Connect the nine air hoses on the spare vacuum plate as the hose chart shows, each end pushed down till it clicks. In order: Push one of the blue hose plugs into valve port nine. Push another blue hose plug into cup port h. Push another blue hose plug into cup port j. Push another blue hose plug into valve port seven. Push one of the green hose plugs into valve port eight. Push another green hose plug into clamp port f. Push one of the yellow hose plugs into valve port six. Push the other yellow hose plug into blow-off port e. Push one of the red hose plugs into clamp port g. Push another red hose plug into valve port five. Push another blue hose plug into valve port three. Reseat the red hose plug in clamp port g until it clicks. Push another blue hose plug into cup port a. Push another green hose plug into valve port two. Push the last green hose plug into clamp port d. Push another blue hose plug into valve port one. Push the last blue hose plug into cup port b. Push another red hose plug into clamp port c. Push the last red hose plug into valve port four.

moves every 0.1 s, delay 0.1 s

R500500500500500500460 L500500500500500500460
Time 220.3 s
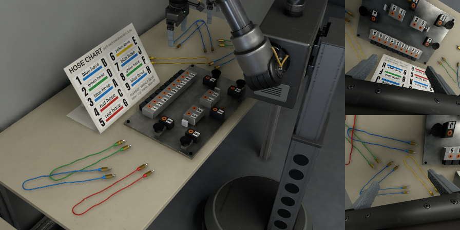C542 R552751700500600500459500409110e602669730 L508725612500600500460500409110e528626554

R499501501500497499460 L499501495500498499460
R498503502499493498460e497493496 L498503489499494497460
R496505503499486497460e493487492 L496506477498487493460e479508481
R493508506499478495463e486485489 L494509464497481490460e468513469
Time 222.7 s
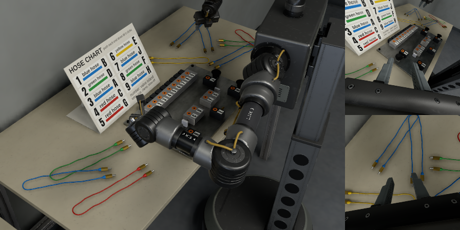C542 R540776716483584551595500533040e572672715 L486748522507551586600500491040e541711438

R502513496507466505500e531531531 L499500500
R504514493506466505500e554546543
R505511493505469506500e571553546
R506509494504475506500e581556539
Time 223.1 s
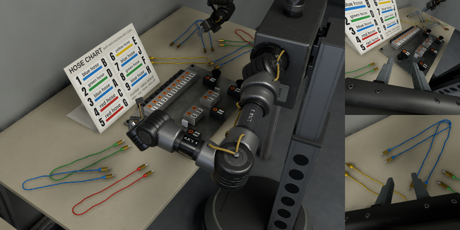C542 R540781714456579543570500572040e584684727 L485748521506550587600500493040e543714438

R505507495503479505500e584552529
R505506494502481505500
R505505493502480505500
R505504493502480506500
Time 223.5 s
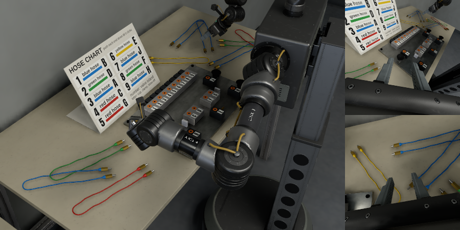C542 R543785711440574531546500589040e614704739 L486748521506550586600500493040e543713438

R505504493501479506500
R507506491501475507500
R509507488500470509500
R512509485500467510500
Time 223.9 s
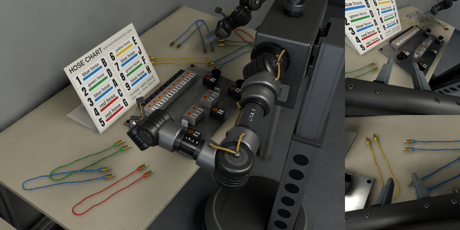C542 R546788708429569513518500598040e639713739 L486748521506550586600500493040e543713438

R514509484499466511500
R516510482498465510500
R518510481497465509500
R518510481496466508500
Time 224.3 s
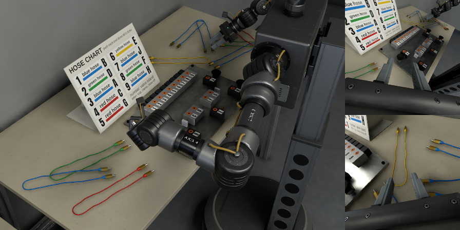C542 R552791701423560478472500596040e652713737 L486748521506550586600500493040e543713438

R518510482495468507500
R515508486496474506500
R512506490497482504500
R507503494498490502500
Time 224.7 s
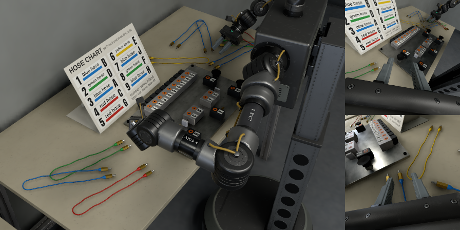C542 R558795695433551447438500578040e651714737 L486748521506550586600500493040e543713438

hold
hold
hold
R496504497500500500482
R493508494e488505502
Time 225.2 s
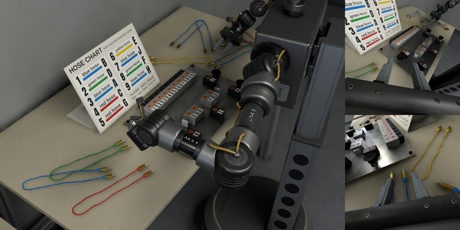C542 R559795694436550442433500574040e650714737 L486748521506550586600500493040e543713438

R490515491e480508503
R489519490
R491520492
R496515497
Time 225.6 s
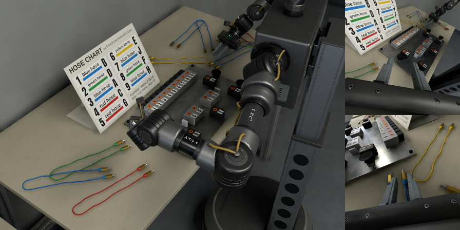C542 R556801691436550442433500574022e643717738 L486748521506550586600500493040e543713438

R499508499
hold
hold
hold
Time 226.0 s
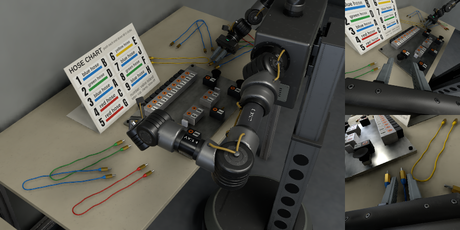C542 R555805690436550442433500574022e640720738 L486748521506550586600500493040e543713438

hold
R499501499
R498502498
R497503497
R496503497
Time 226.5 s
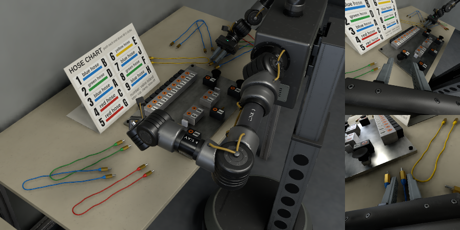C542 R554805689436550442433500574022e640720738 L486748521506550586600500493040e543713438

R496503496
R496503496
R496503497
R496502497
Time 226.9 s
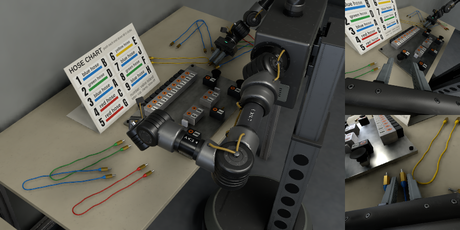C542 R553806688436550442433500574022e638722738 L486748521506550586600500493040e543713438

R496502497
R500500500
hold
hold
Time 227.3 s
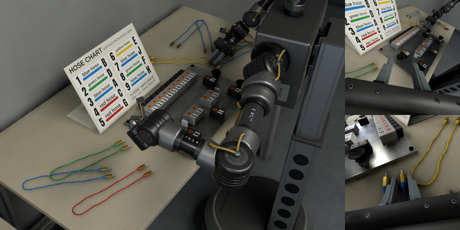C542 R552807688436550442433500574022e637722738 L486748521506550586600500493040e543713438

hold
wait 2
R500500500500500500478
hold
hold
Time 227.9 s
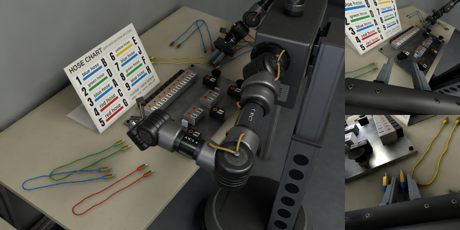C542 R552807688436550442433500574015e637722738 L486748521506550586600500493040e543713438

hold
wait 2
R505494503
R508487507500500499500
R506478506502501497500
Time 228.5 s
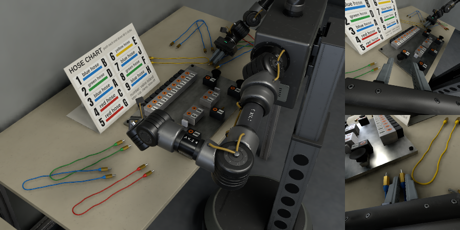C542 R553806688436550442433500574013e638722738 L486748521506550586600500493040e543713438

R499472500505503494500
R486471488509507489500
R475473478512510483500
R470475473515513478500
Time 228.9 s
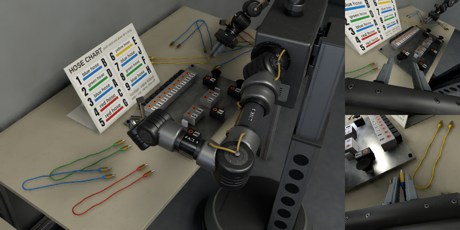C542 R551795687438561451438501579013e643715738 L486748521506550586600500493040e543713438

R472477475516514475500e421479504
R475479478516515474500e395465495
R476482479515516472500
R477485480514516471500
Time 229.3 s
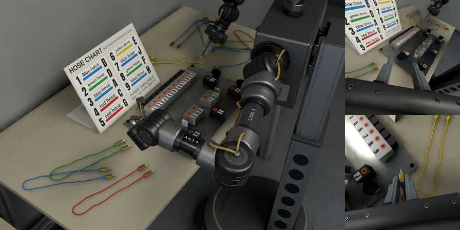C542 R540787677456586475455502589013e615708739 L486748521506550586600500493040e543713438

R478488479513516470500
R480488478512516469500
R481488476509517468500e421468434
R482487474507517468500e433471429
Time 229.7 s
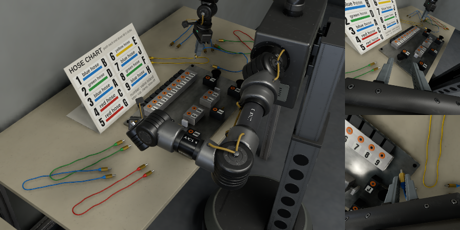C542 R532781669491599497475501597013e572690721 L485748521506550586600500493040e543713438

R482487473505517468500e443475426
R481488474503515469500e451485425
R482492474501514472500e458498426
R485504479500512478500e467511437
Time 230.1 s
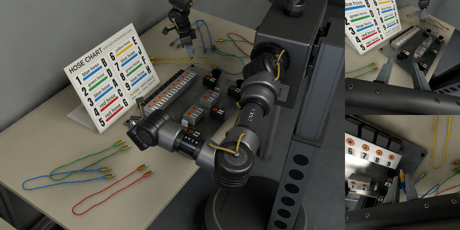C542 R525777659533594500498501600013e549681693 L486748521506550586600500493040e543713438

R490517484499509485500e476521452
R495525492499505491500
R498523498
R500515501
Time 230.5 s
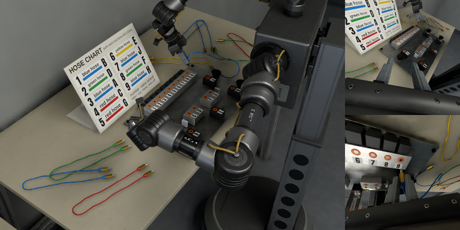C542 R521783653550586495509501600013e538687673 L486748521506550586600500493040e543713438

hold
hold
hold
hold
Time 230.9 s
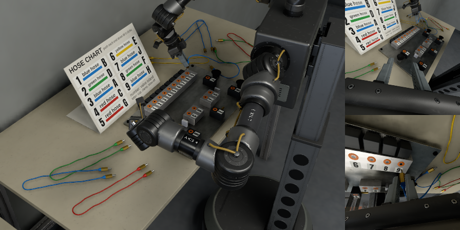C542 R521786653550586495509501600013e538690672 L486748521506550586600500493040e543713438

hold
hold
hold
R500502500
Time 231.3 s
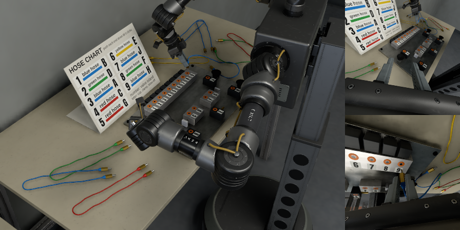C542 R521786653550586495508501600013e538690672 L486748521506550586600500493040e543713438

R500504500501500501500
R500506501
R500506501
R501506500
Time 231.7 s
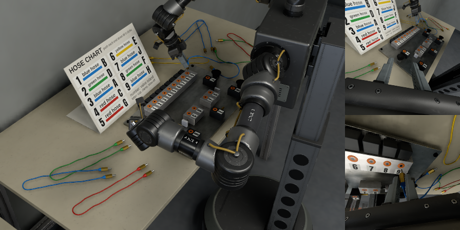C542 R521787653549587496508500600013e538691672 L486748521506550586600500493040e543713438

R501506500
R500506500
R500506500
R500506500
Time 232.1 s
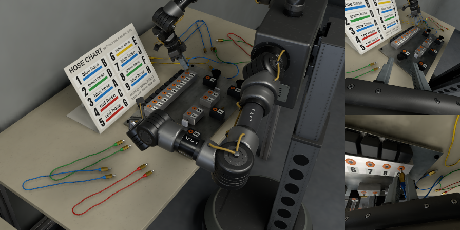C542 R521789653549587496508500600013e537693672 L486748521506550586600500493040e543713438

R500506500
R500506500
R500507500
R500507500
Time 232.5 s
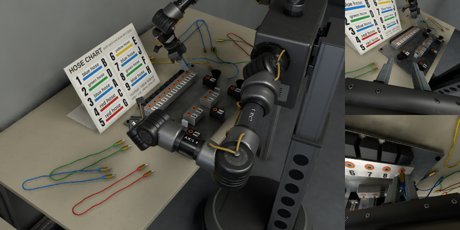C542 R521792653550587496509500600013e537695671 L486748521506550586600500493040e543713438

R500508500
R500508500
R500510500
R500512500
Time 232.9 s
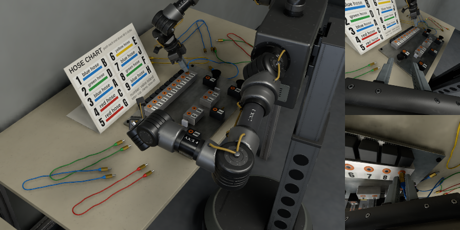C542 R521793653550587496509500600013e537696671 L486748521506550586600500493040e543713438

R500513500
hold
R501509500
hold
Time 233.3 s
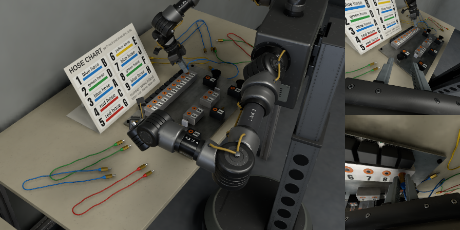C542 R521794653550586496509500600013e537697670 L486748521506550587600500493040e543713438

hold
R500506500
R500503500
R500500500
R500498500
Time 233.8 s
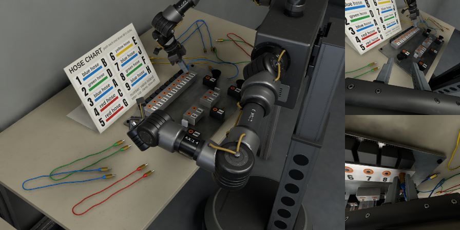C542 R521794653550586496509500600013e537697670 L486748521506550586600500493040e543713438

hold
hold
hold
hold
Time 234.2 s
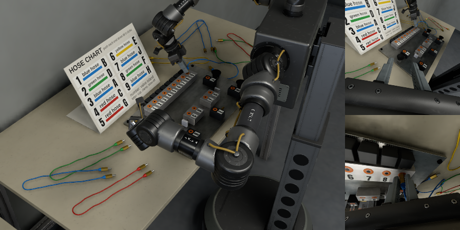C542 R521794653549587496508500600013e537697671 L486748521506550586600500493040e543713438

R500500500
hold
hold
hold
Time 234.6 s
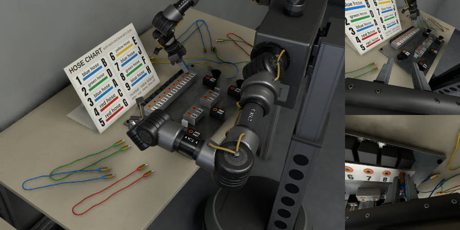C542 R521794653549587496508500600013e537697671 L486748521506550586600500493040e543713438

R500500500500500500510
R500500500500500500509
hold
hold
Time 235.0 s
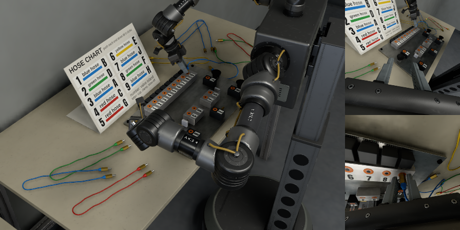C542 R521794653549587496508500600022e537697671 L486748521506550586600500493040e543713438

R500498500
R497492500
R493484501
R489475501
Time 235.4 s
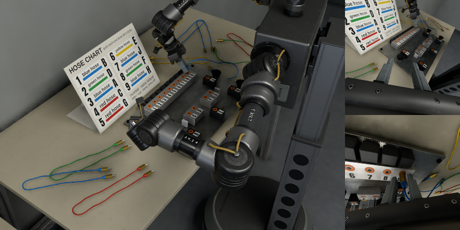C542 R520792653549587496508500600022e537696671 L486748521506550586600500493040e543713438

R488467501
R489459501
R492455501
R497457500
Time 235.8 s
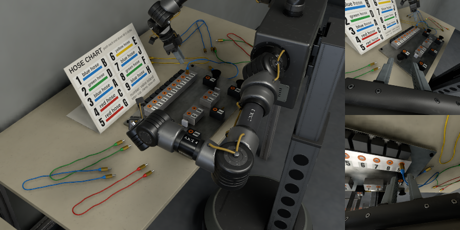C542 R515778654549587496508500600022e537688667 L486748521506550586600500493040e543713438

R500463500e505469491
R501474500e505475493
R500483500
hold
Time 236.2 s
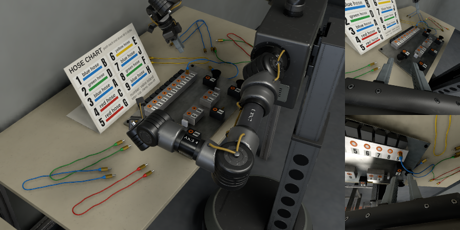C542 R515765654549587496508500600022e539676664 L486748521506550586600500493040e543713438

R500498501
R500500501
hold
R501500500500500500518
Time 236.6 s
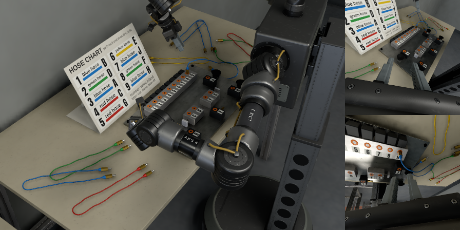C542 R515764654549587496508500600022e539674664 L486748521506550586600500493040e543713438

R504500502500503501500
R509501505500506503500
R518501511501513507500
R526501516502519510500
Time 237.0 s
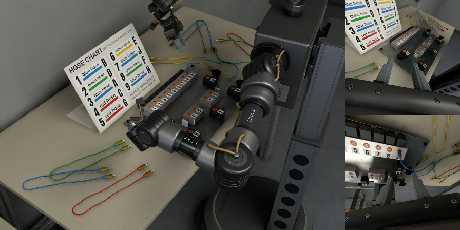C542 R516764654548588494512500599040e541674669 L485748521506550587600500493040e543713438

R532500521504524513500
R535501523505527514500
R536500523507528514500
R537500522508528513500
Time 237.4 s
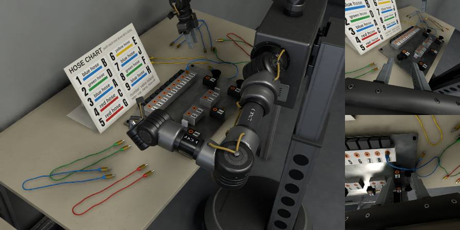C542 R528765662530594487541499591040e556674700 L486748521506550586600500493040e543713438

R537500524509528512500
R537502525510528511500e544497534
R534509523510525509500e533500525
R529519519508521507500e519509515
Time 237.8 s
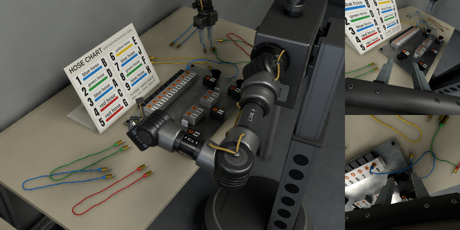C542 R544766673506600493575500566040e575674719 L486748521506550587600500493040e543713438

R519535513506514504500e504523511
R510549508504508502500e491534504
R504557503e486542502
R501557501e487542501
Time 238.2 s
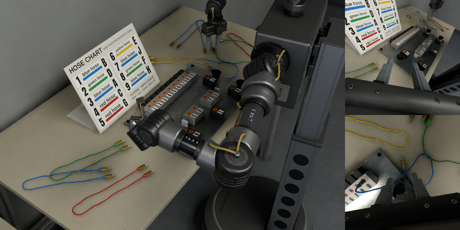C542 R551781677500600500586500551040e579682724 L486748521506550586600500493040e543713438

R501545500
R501531500
R500517500
R500507500
